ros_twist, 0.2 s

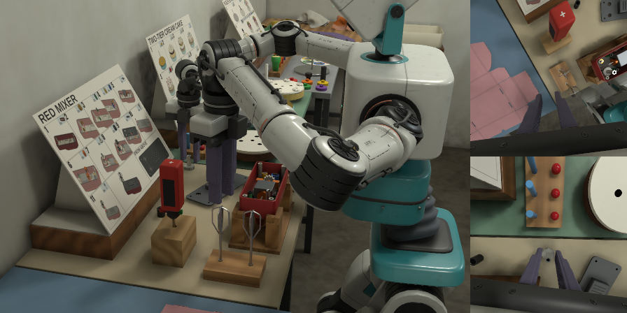R 583 -214 856, 0 0 -100, -99 13 0, 30. L 348 331 1048, 0 0 -100, -35 -94 0, 30. Base. Camera 114 1247 1549, 20 -89 -41, -97 -23 1

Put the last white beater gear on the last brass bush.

right_twist: {linear: {x: 0.000, y: 0.000, z: 0.000}, angular: {x: 0.00, y: 0.00, z: 0.00}}
right_gripper: {position: 0.000}
left_twist: {linear: {x: 0.000, y: 0.000, z: 0.000}, angular: {x: 0.00, y: 0.00, z: 0.00}}
left_gripper: {position: 0.030}
cmd_vel: {linear: {x: 0.000, y: 0.000}, angular: {z: 0.00}}
